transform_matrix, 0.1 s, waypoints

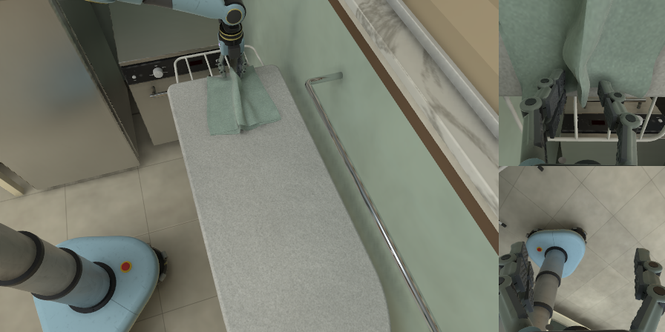R 517 -241 1055, 1 0 -100, 0 -100 0, 104. L 241 750 907, 0 1 -100, -74 -68 -1, 39. Camera 611 101 1660, -19 44 -88, 89 46 4
right matrix: 1.000 0.000 0.007 0.517 0.000 -1.000 -0.001 -0.241 0.007 0.001 -1.000 1.055; gripper: 0.104
left matrix: 0.677 -0.736 0.000 0.241 -0.736 -0.677 0.015 0.750 -0.011 -0.010 -1.000 0.907; gripper: 0.039

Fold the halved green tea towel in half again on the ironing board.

right matrix: 1.000 0.000 0.000 0.517 0.000 -1.000 0.000 -0.242 0.000 0.000 -1.000 1.055
left matrix: 0.676 -0.737 0.001 0.252 -0.737 -0.676 0.015 0.739 -0.011 -0.011 -1.000 0.905; gripper: 0.050
